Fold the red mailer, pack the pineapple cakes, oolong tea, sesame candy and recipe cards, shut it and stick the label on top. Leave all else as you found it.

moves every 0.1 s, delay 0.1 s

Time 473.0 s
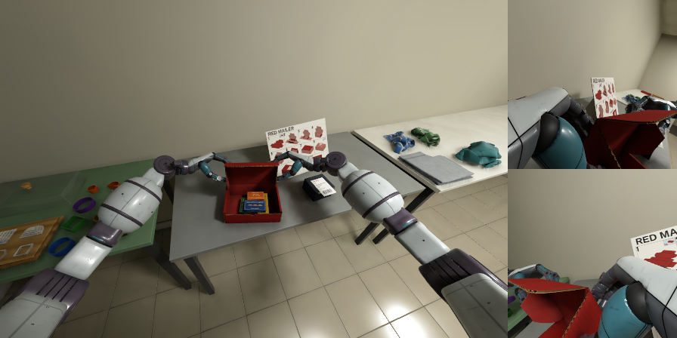C542 R527634396420556477460479589048t522524654i530592654m506592654e625618282 L468635394581556483466521408048t522476653i530407655m506408655e378625274 E500542

R500503494506500501500 L501503494506500500500
R500503494505500501500 L501503493506500500500
R499503494505500500500 L501502493506500500500i500501499
R500503494506500500500 L501503493506500500500t500499500
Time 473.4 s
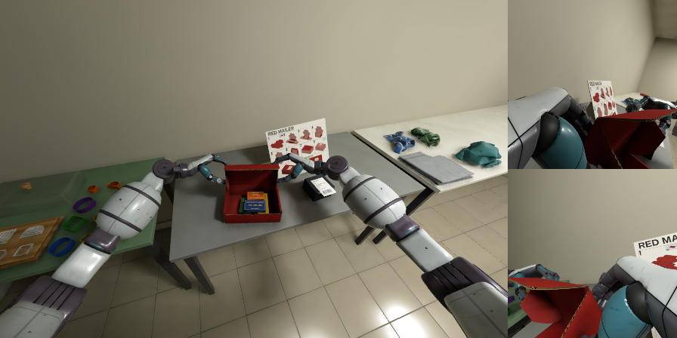C542 R528636394420558483460471587048t522524653i529592654m506592654e625621277 L468635391581558489466529411048t522476654i530408655m506408655e377628270 E500542

R499503494506500500500 L502503494506501500500i500502499
R500503494506500501500t500501500 L501503494505501500500t499499499e499504492
R500503495506500501500t500501501 L501504495505500500500
R500504495505500500500i501499500 L501504494506500500500
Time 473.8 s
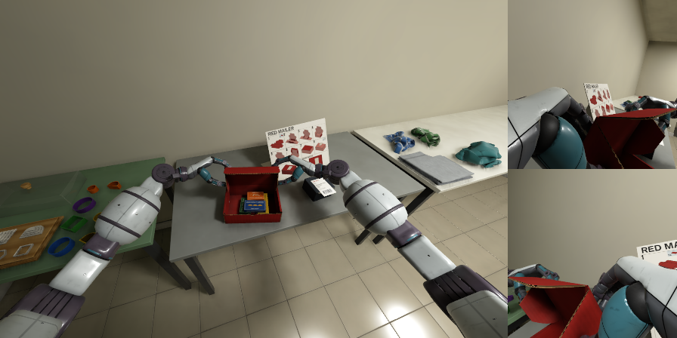C542 R528636392420558487460464584048t521524653i529592655m506592654e625623274 L469636389581559492466535413048t521476654i530408654m506408655e378629267 E500542

R500503495505500500500 L501504494506500500500
R500504494506500500500e500505492 L501504494506500500500t500499500
R499505493506499501500 L502504495506500500500i500503500
R499504494506500501500 L502504495506500500500
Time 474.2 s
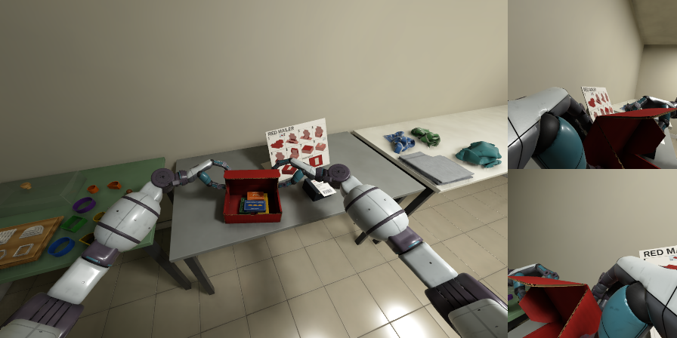C542 R528638389420560492460457581048t521524654i530592655m506592654e625625271 L469638387580559498466543416048t521476653i530408654m506408655e378632263 E500542

R499503496 L502503497t501499500
R500502498501500500500t500501500 L501502499
hold
Lt501498500i500501500
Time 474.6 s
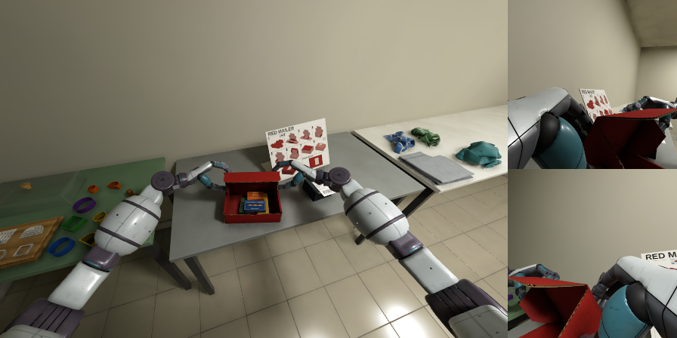C542 R528639388420559494460454579047t521524654i530592655m506592654e625627268 L469639386580559500466546418048t521477653i530409655m506408655e379634261 E500542

Ri499499500
R499501498502500500500 L501502498502500500500
R499503496504500500500 L501503496504500500500
R499505495506500500500 L501504494506500500500i500501500
R500504495506500500500t500501499 L501504494506500500500
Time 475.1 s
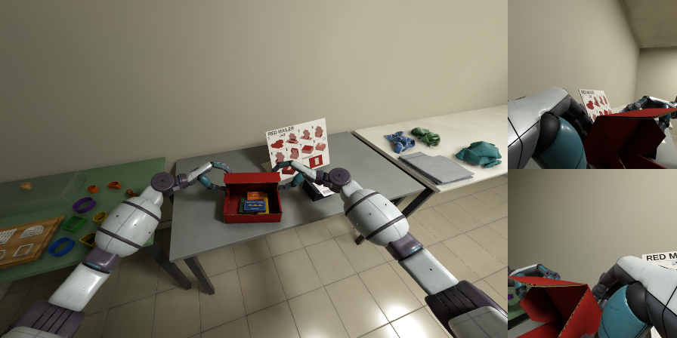C542 R528639387420560496460452578047t521524654i529592655m506592654e624628267 L469639385580559501466548419048t522476653i530409655m506408655e380635259 E500542

R500504495506500500500 L501505495506500500500t500498500
R500505495506500501500 L500505495506500501500i500501500
R499506495506500501500 L500505495506500501500
R499505496506500500500i501498500 L501505494506500500500
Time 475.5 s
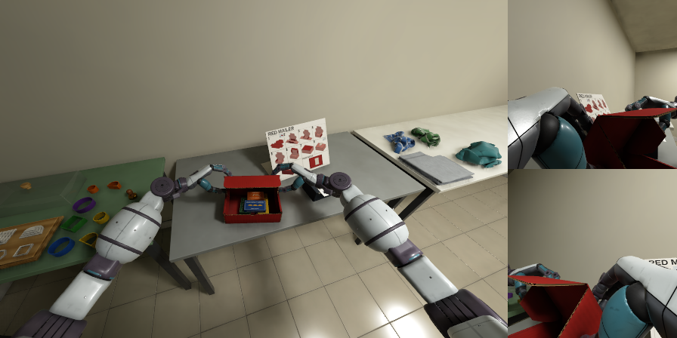C542 R528641385420559501460445573047t521524653i529592655m506592654e623632263 L469641383580559507466555424047t522475653i530408655m506408655e382638255 E500542

R500505496505500500500 L501505495506500500500
R500505496505500500500 L501505496506500500500
R500506496506500501500t500501501 L500506496505500500500
R499506495506500501500 L500506495505500500500
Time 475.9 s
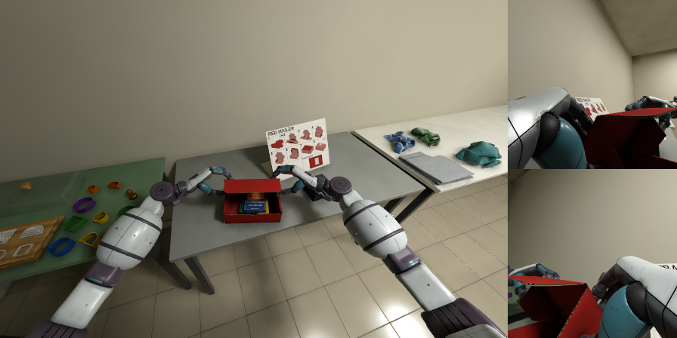C542 R528642384420559506460439569047t521524653i530592655m506592654e621635260 L469642381580559512465561429047t521475653i530408655m506408655e384641252 E500542

R500506496506500500500 L500506496506500500500
R500505496506500500500e496505493 L501505496506500500500t500499500
R500506496506500500500t501500500 L500506496506500500500i500502499
R500505497506500500500i499498499 L500505496506500500500
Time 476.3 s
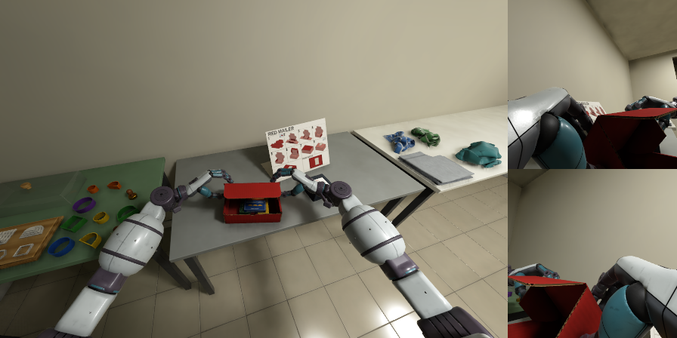C542 R528645382419558511460433562047t521525654i530592655m506592654e618639255 L469645380580558517465567435047t521475653i530408655m506408655e388644247 E500542

R499506496505500500500 L500506496505500500500t500500499
R500506496505500501500 L500506497505500501500
R500505496506500501500 L500506497506500500500
R500506497506500500500t500500499 L500506497506500500500
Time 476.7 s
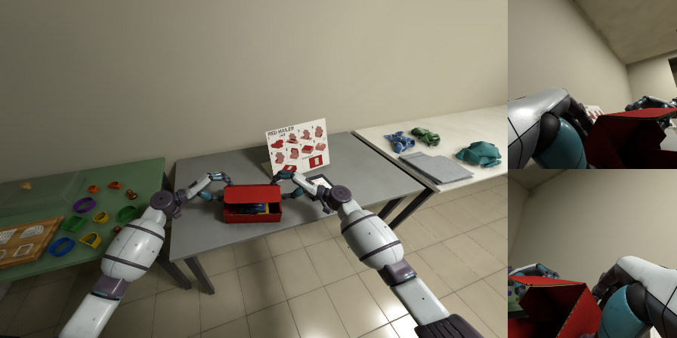C542 R528647381419557515461428558047t522524654i529591654m506592654e615641253 L469647378579557521465571439047t521476653i530408654m506408655e391646245 E500542

R501507497506500500500 L500506496506500500500e507505494
R502506497506500500500i500499500 L499505497506500500500t501499501
R501507496505500500500 L499507497505500500500
R501506496505500501500 L499506497505500500500i500501501
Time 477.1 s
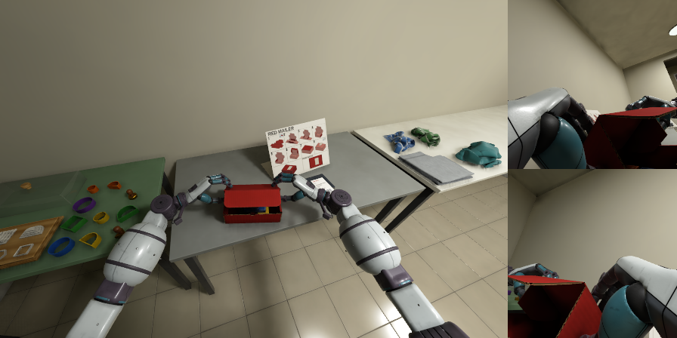C542 R529649380419555520461424551047t522524653i529591654m506592654e611644250 L469649377579555526465577446048t521476653i530409654m506408655e394649242 E500542

R501505497505500501500 L499505498505500500500
Ri501498500
Rt500501501i501498501
L501500500t500499500
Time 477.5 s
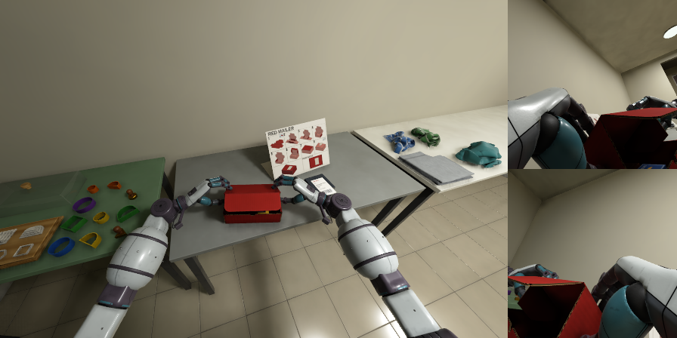C542 R529651378419553524461420546048t521524653i530592654m506592654e608646248 L468651376579553530465580451047t522476653i530409655m506408655e397650241 E500542

Rt501501501
R504499501t501496500i500503500m500504500 L500500500500501501500i500501499
R511497503i500504499 L500499501500502503500t500499500
R517494504499501499500t501495500i500504499 L500498502500503505500i500500499
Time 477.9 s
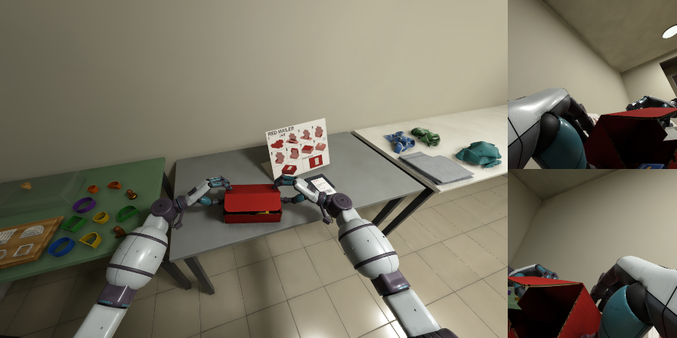C542 R530650379419553524461420546050t521523654i530593655m506594654e609646248 L468651376579554529464579451047t521476653i530409655m506408655e397650241 E500542

R518492503499502498500 L499498502499505506500
R515490500499503497500t500499500 L499497502499506508500
R512489498498504496500t499501500e521489494 L499496502499507510500
R509488496497505495500 L499496503500508512500
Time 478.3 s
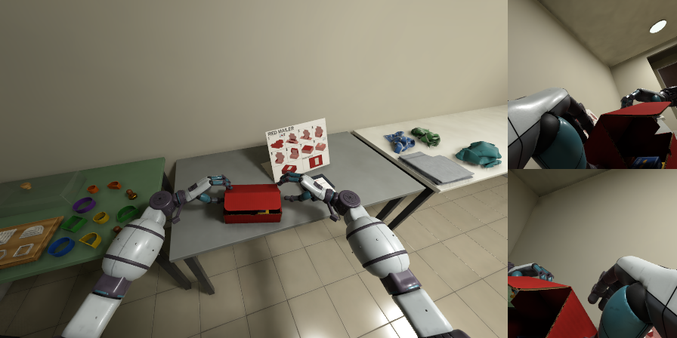C542 R537646379422557525460423550056t522520653i530596654m506596654e616642247 L468650377574563522451574454047t521475653i530408654m506408655e390645248 E500542

R507486494497506495500 L499496503500509512500t500501500
R504486492497507494500 L500496503500509512500i501502501
R503486491497507493500 L500496503499509512500
R501485491496507493500 L500495503499509512500
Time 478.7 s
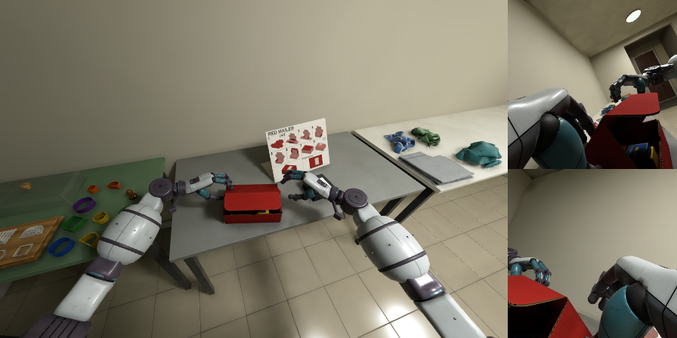C542 R539642377429564529459428556055t521520654i530596654m506596654e624637244 L467648378566574514436565460048t521476653i530408655m506408655e384639255 E500542

R500486492496508493500e539464500 L500496504499509512500i500502500
R496487492497508493500 L501496504499508512500
R492488492497507494500 L501496503499507511500
R488490491497506494500 L501498502500506509500
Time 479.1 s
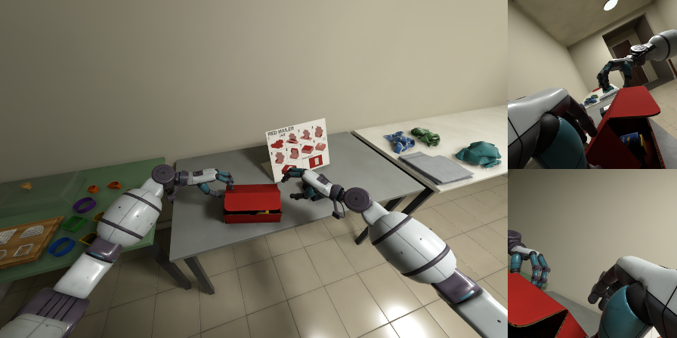C542 R539637374439572533458436564055t521520654i530596654m506596654e639624243 L467647379554584506422553468048t521476653i530408655m506408655e380632266 E500542

R485490492497506494500e498502502 L501498502500506507500
R482490493497507494500 L501498502500504506500i500501499
R480491493496508493500
R480490493496509493500 L500500500500501501500
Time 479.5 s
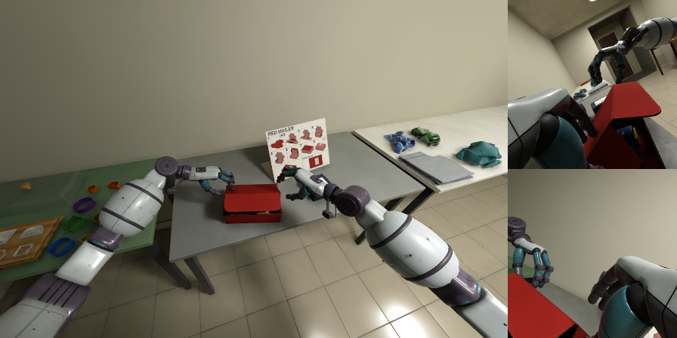C542 R533633371448578534460442571055t521520654i530596654m506596654e640622244 L467646380546589503415545473047t521476653i530409655m506408655e379628272 E500542

R480491493496509493500
R480492493496508492500 Li500501500
R480492493497508492500 L500500500
R479492493497508492500
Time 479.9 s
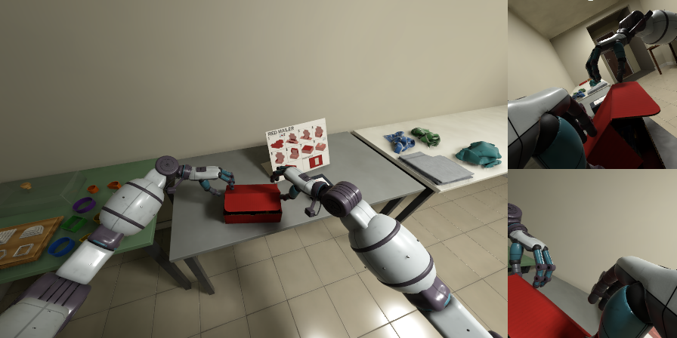C542 R525630368461585535463451579055t521520654i530596654m506596654e626635245 L467647380546589503415545474048t521476653i530408654m506408655e379627273 E500542

R479492493496508492500
R479491494496508492500
R479495495496507493500
R480497496497507493500
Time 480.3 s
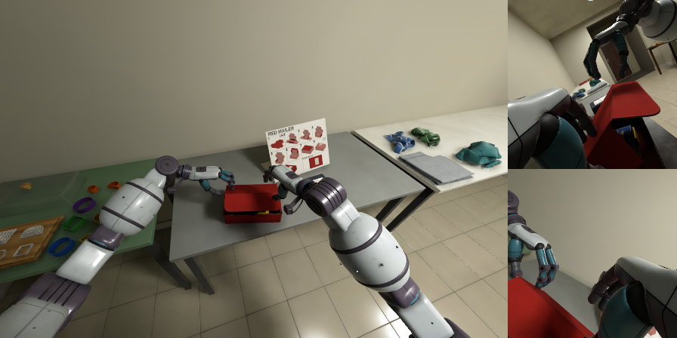C542 R518627365474590534468459585055t521520654i530596654m506596654e612643251 L467646380546589503415545474048t521476653i530409654m506408655e379627273 E500542

R481501496497506494500
R482503497497506494500
R482506498497505494500
R482507499497505495500
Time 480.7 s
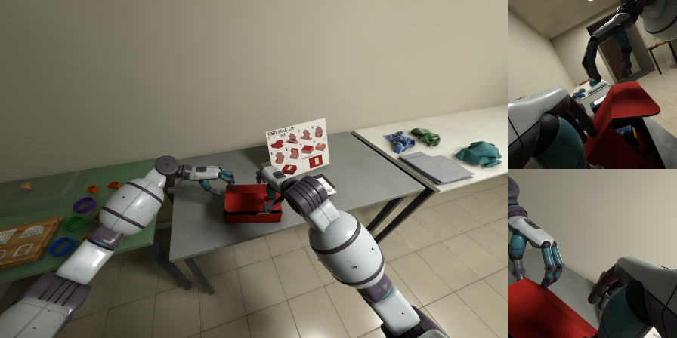C542 R510628364484593532473465590055t521520654i530596654m506596654e600647258 L467646380546589503415545474048t521476653i530409654m506408655e379627273 E500542

R482509499497505495500
R484510499497505495500
R490510500
R497510500 Li499501501
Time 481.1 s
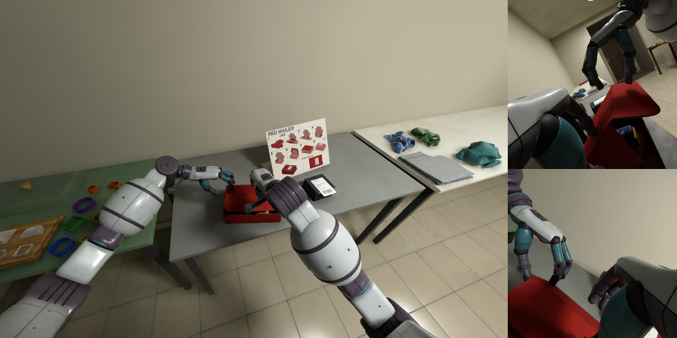C542 R504632363493596529477470593055t521520654i530596654m506596654e589650262 L467646380546589503415545474048t521476653i530408654m506408655e379627273 E500542

R501511500
R501511501
R500510502
R499510503 Li501500500
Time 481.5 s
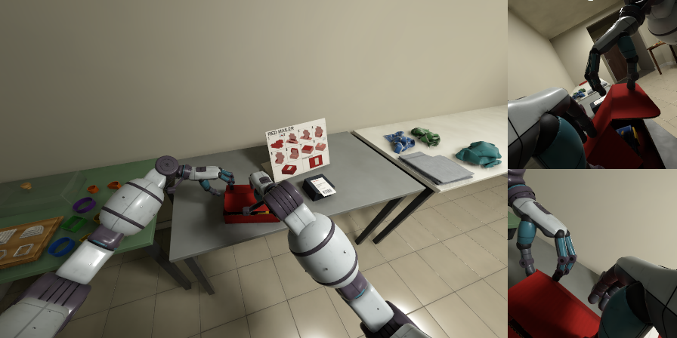C542 R504636364493596529477470593055t521521653i530596654m506596654e589651260 L467646380546589503415545474047t521476653i529409655m506408655e379627273 E500542

R499509504t500499500
R499508505e503499499 Li501500499
R500508505
R500508506
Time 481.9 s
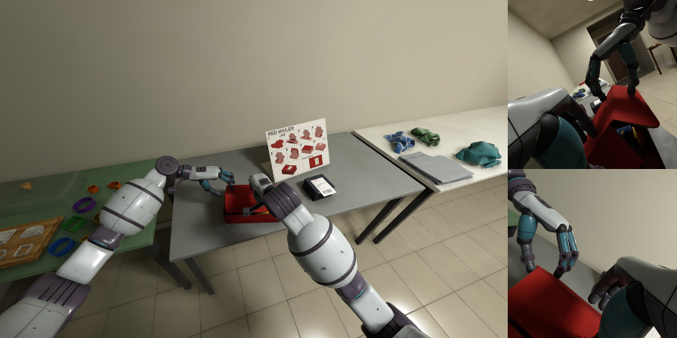C542 R504639366493596529477471593056t521520653i530596654m506596654e590651260 L467647380546589503415545474047t521476653i530409655m506408655e379627273 E500542

R499507507t501500499 Li500499500
R499505508
R500505507
R500505506t501502500
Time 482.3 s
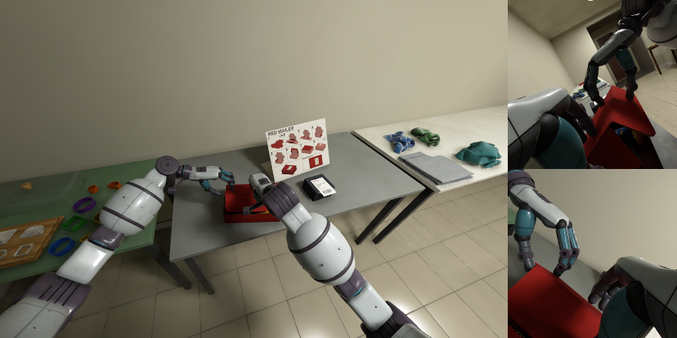C542 R503641368493596528477471593057t521518653i530596654m506596654e590651260 L467647380546589503415545474048t521476653i530409655m506408655e379627273 E500542

R500504506t501503500
R500504506
R500503505
R500503504t501504501
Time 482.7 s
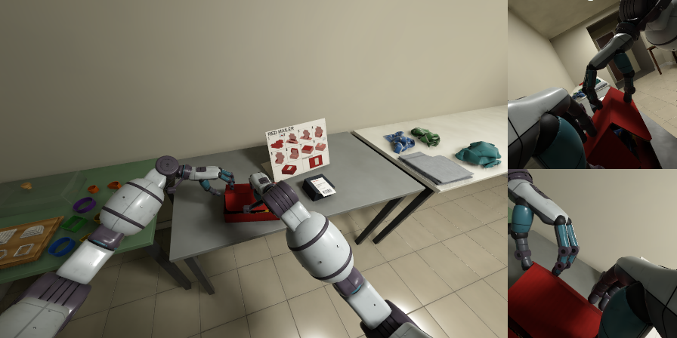C542 R503643370493596528477471593057t522519653i530596654m506596654e589651261 L467647380546589503415545474048t521476653i530408655m506408655e379627273 E500542

R500501503
hold
hold
Rt500504500 L500500501
R500500499 L499496503500500502500
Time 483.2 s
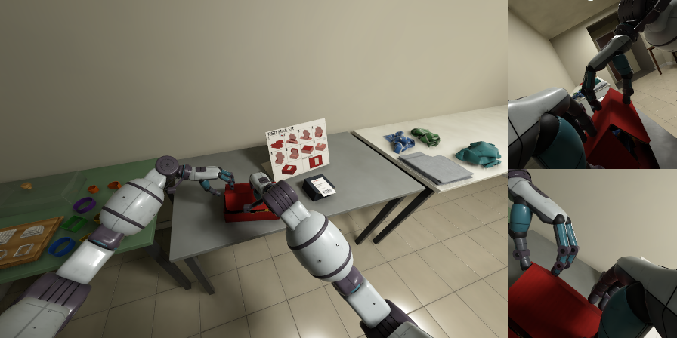C542 R504643371493596528477471593056t522519654i530596654m506596654e589650261 L467647380546589503415545474048t521476653i530408655m506408655e379627273 E500542

R500499498 L499492506499501505500
R500498497 L501491510499501506500
R500499497 L504494512499501507500
Rt500502499 L507498514499502508500
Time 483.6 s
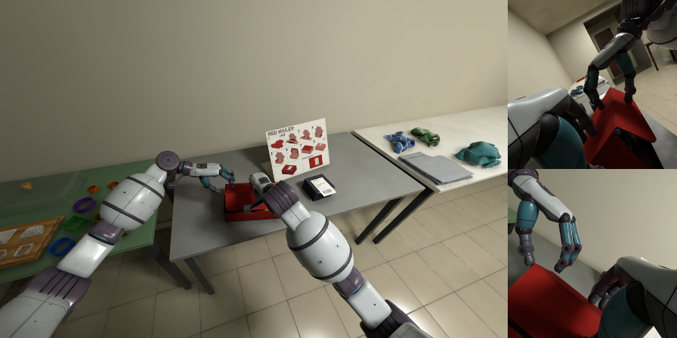C542 R504642370493596529477470593055t522521654i530596654m506596654e589651261 L467644383541591501412539474048t521476653i530408655m506408655e379624279 E500542

R500500500 L509498518500502509500
L513501520500502510500
Rt500501500 L516503522499502511500
Rt500501500 L517505523499502511500
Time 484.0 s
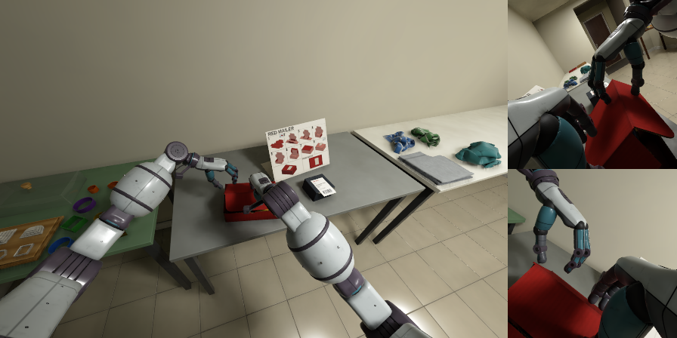C542 R504642370493596529477471593054t521521653i530596654m506596654e589651261 L470644389530595500407529476048t521476653i530408655m506408655e383620287 E500542

L518506523499502511500
Rt500501500 L518508522500502510500
L517509521500501509500
L516510519500501508500
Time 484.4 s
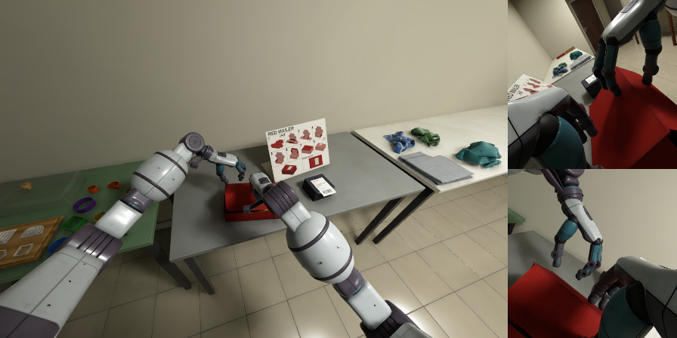C542 R504642370493596529477471593055t521521653i530596654m506596654e589651261 L477647399514599497403513479048t521476653i530408655m506408655e395614302 E500542

Rt500501500 L515510518500501507500
Rt500500501 L515511516500501505500
L515513514500500503500
L514513513501500503500
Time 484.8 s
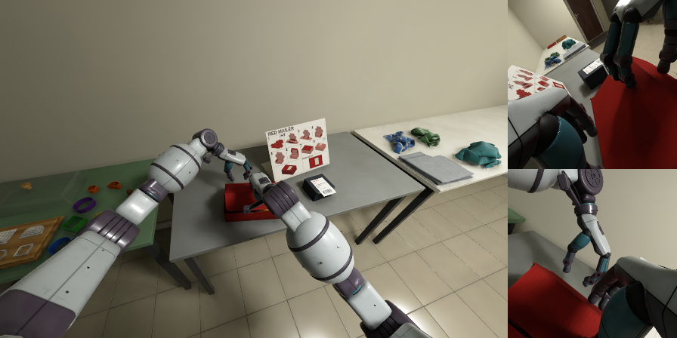C542 R504642370493596529477471593055t521521653i530596654m506596654e589651261 L482651405506600496402505480048t521476653i530408655m506408655e401612308 E500542

L514513512
Rt500500499 L513513511501501502500
L510514510500500502500
L508514508e510497507
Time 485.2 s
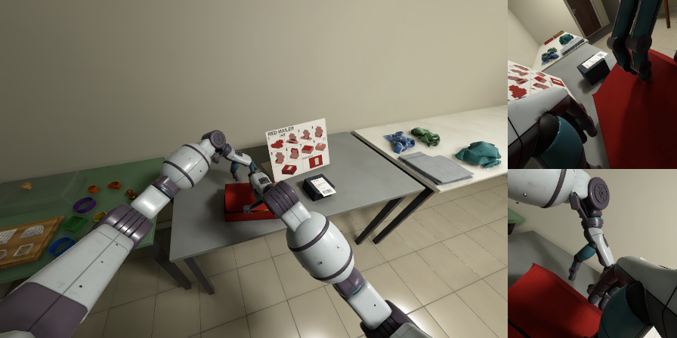C542 R504642370493596529477471593055t521521654i530596654m506596654e589651261 L487657410503600496402502481048t521476653i530408655m506408655e409611313 E500542

L505516505500500501500
L502517503
L501516502
L500511501
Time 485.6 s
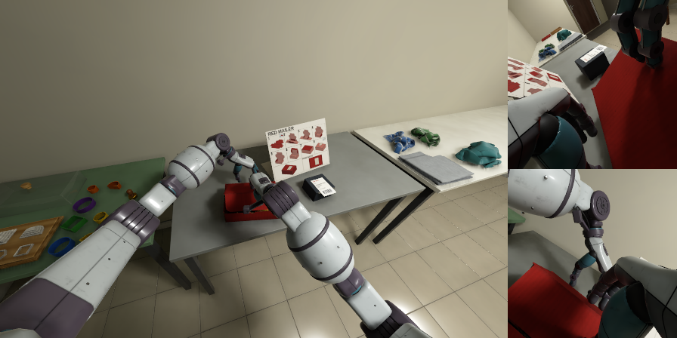C542 R504642370493596529477471593056t521520653i530596654m506596654e589651261 L490663413501600496402500481048t521476653i530408655m506408655e413611315 E500542

hold
hold
hold
L500500497
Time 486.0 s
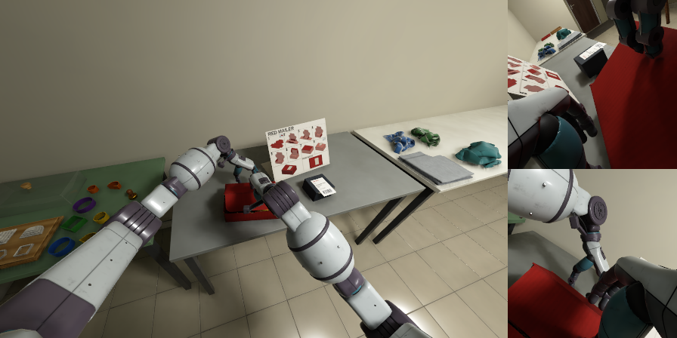C542 R504642370493596529477471593056t521520653i530596654m506596654e589651261 L490666413501600496402500481048t521476653i530408655m506408655e414612314 E500542

L501500494
L501500493
R500501500501500500500 L501500495
R499501501502498501500 L500500497
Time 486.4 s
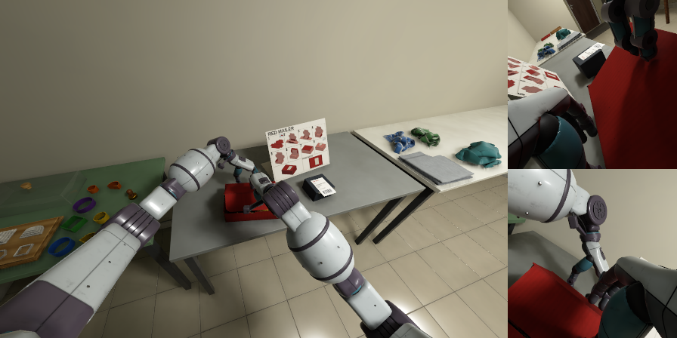C542 R504642370493596528477471593056t521520653i530596654m506596654e589651261 L490666411501600496402500481048t521476653i530408655m506408655e413613313 E500542

R498501502504497501500 L500501498
R498502504t501502501
R499503505 L500500499
R499504506
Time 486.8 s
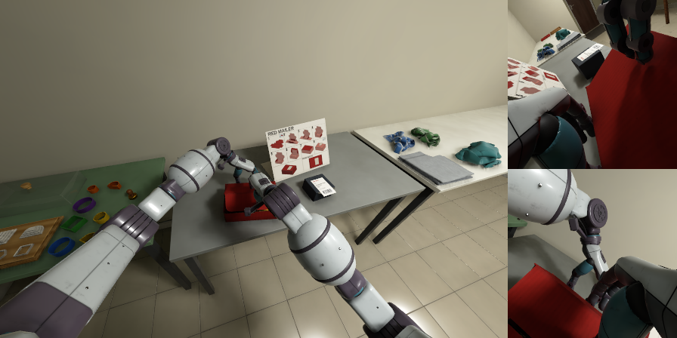C542 R503642370491594532475467591057t521519653i530596654m506596654e590651260 L490666410501600496402500481048t521476653i530408655m506408655e412613312 E500542

R499504506t501504500
R499503505 Lt501500500
R500503504
R500503505
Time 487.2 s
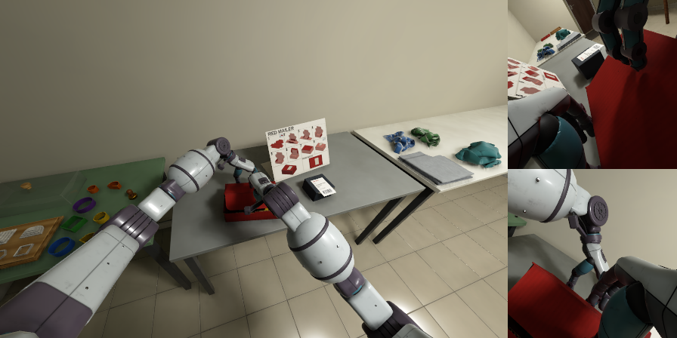C542 R503643372491595531475467591057t521519654i530596654m506596654e590650260 L490665410501600496402500481048t521476653i530408655m506408655e412613312 E500542

R500502505t501505499
R499502505
R499502505
Rt501506499 Lt501499500
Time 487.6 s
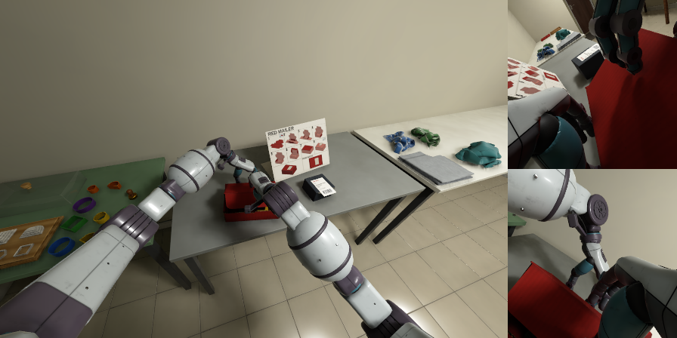C542 R503644374491594532475467591057t521519653i530596654m506596654e590650261 L490665410501600496402500481048t521476653i530408655m506408655e412613312 E500542

R500501502t501506500
hold
Lt502500500
hold
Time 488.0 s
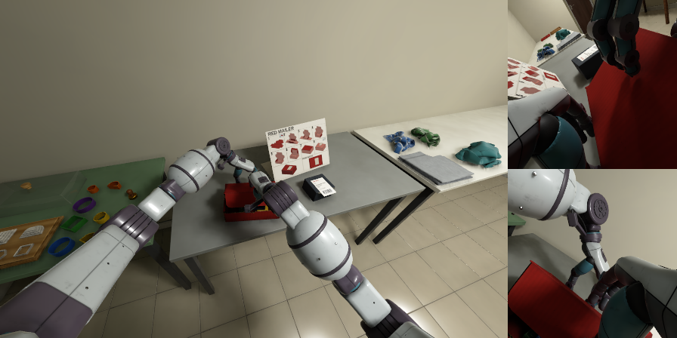C542 R503644374491595531475467591056t521520653i530596654m506596654e590650261 L490665410501600496402500481047t521476653i530408655m506408655e412613312 E500542

hold
R500503500502500501500 Lt502500499
R500506498504500501500
R500507497505500502500 Li500501500
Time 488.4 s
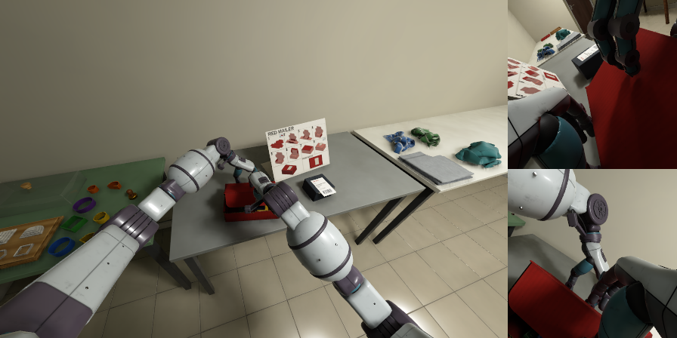C542 R503645374491594533475465590055t521521653i530596654m506596654e590651259 L490666410501600496402500481047t521476653i530408655m506408655e412613312 E500542

R500507497506500502500 L500500500t502500500
R500507498506500501500t502504500
R500508497505500501500 Lt502500501
R500507497505500502500t502503500
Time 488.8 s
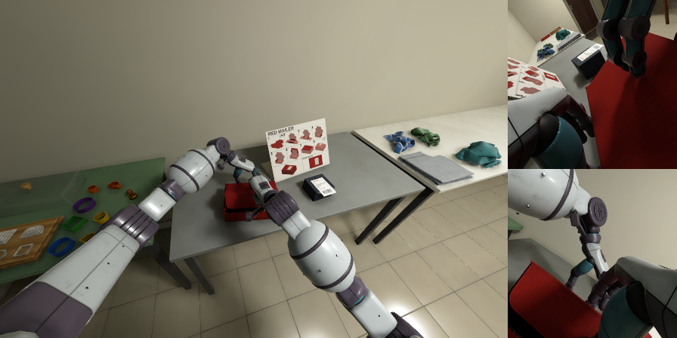C542 R503647373489591539475459588054t521522653i530596654m506596654e591652255 L490666410501600496402500481047t521476652i530409655m506408655e412613312 E500542

R500508497505500502500
R500508498505500501500
R501508498505500501500t500501499
R501508498505500502500 Li501500500
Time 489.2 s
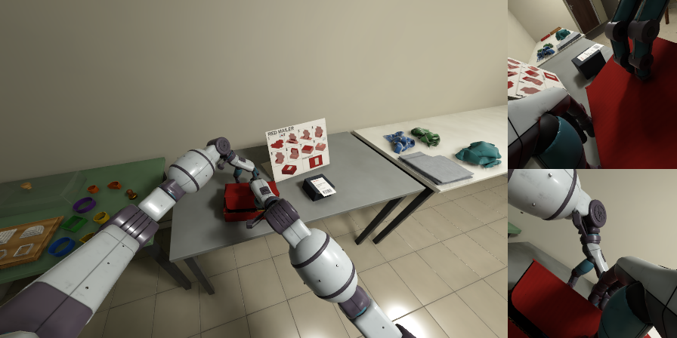C542 R503649372487589545476453585053t522522653i530596654m506596654e592653249 L490665410501600496402500481047t521476653i530409655m506408655e412613312 E500542

R501507497505500502500t499500500i499499500e504502485
R501507497505500501500
R501506498505500501500t499500500
Rt499500500
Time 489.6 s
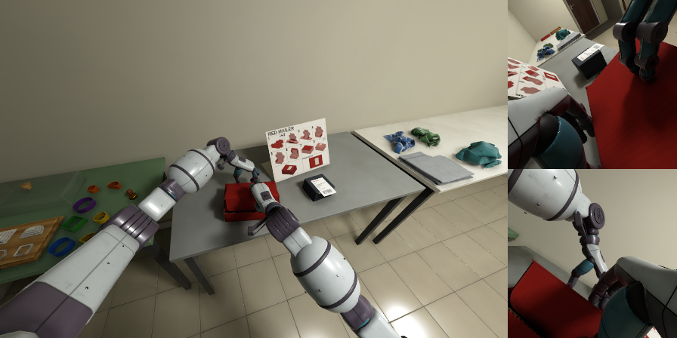C542 R503652370485585551477447582054t522521653i529596654m506596654e593654241 L490665410501600496402500481047t521476653i530408655m506408655e412613312 E500542

R500502500t499500500
R500501501501500500500t499500500
Li499500500
hold
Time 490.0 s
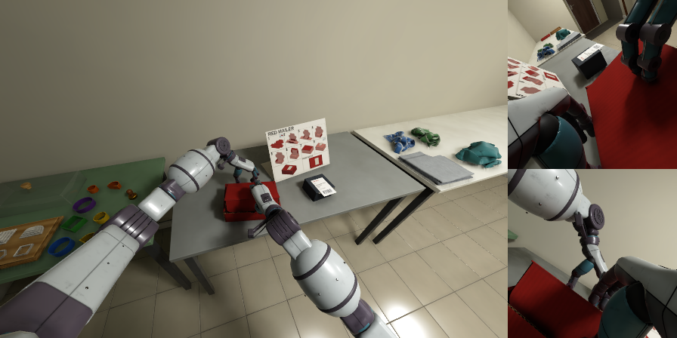C542 R503652370485584552477446581055t522520653i529595654m506596654e593655240 L490665410501600496402500481047t522476653i530408655m506408655e412613312 E500542

R500499501497500499500
R500498501492500498500t498500501
R500496501489500497500i501500500
R500496501487500496500
